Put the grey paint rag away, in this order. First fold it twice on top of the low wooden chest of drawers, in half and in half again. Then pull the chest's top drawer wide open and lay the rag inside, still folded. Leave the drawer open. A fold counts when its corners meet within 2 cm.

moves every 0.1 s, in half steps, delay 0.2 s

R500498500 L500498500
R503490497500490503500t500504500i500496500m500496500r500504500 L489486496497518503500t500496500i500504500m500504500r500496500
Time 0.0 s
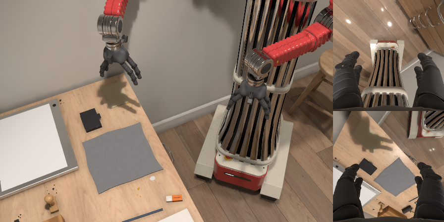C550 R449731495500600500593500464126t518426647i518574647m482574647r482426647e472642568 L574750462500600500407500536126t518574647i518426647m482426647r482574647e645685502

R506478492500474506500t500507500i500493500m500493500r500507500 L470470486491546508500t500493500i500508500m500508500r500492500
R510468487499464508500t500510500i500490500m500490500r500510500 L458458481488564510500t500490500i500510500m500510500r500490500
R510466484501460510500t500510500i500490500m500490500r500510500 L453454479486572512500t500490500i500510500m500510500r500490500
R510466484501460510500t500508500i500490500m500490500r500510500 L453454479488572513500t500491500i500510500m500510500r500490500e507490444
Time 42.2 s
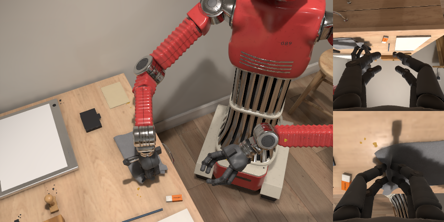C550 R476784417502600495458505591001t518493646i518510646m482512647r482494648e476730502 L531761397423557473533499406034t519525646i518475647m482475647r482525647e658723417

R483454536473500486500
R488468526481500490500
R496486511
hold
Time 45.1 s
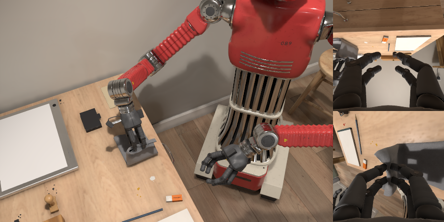C550 R465768438523583449466555576000t518493646i518509645m482511646r482493648e479751541 L531761397423557473533499406034t519525646i518475647m482475647r482525647e658723417

R475514553474500488500e535528557
R475522553474502488500i500463475m500461474
R475526550473500486500
R478534545473500486500
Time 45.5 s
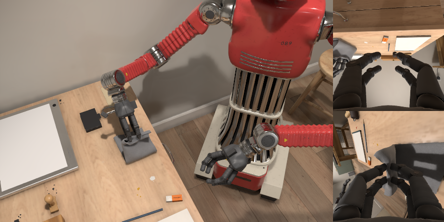C550 R459770449530569434471572563000t518493646i518509645m482510645r482493648e486757554 L531761397423557473533499406034t519525646i518475647m482475647r482525647e658723417

R478538542473500486500i500463476
R482536534475500490500
R488530526479500491500t500528482
R492524518485500495500
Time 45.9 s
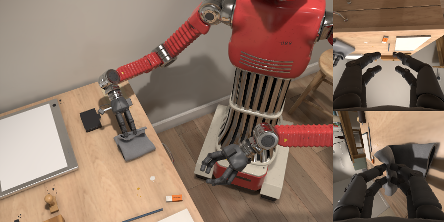C550 R454777458536552422479586547000t518493646i518509645m482510645r482493648e494762559 L531761397423557473533499406034t519525646i518475647m482475647r482525647e658723417

R496518514489500496500
R498508507m500462475
R500502503499500498500
hold
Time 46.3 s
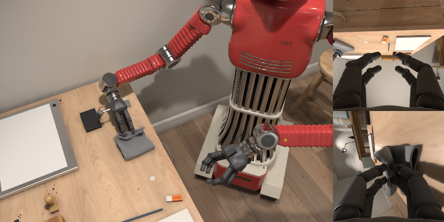C550 R453782461537543418482590538000t518493646i518509645m482510645r482493648e496763559 L531761397423557473533499406034t519525646i518475647m482475647r482525647e658723417

R501496502
Rt500527483i500464477m500462476
Rt500517489i500475486m500473485r500529480
R500496503t500497497i500498498m500497497r500503494
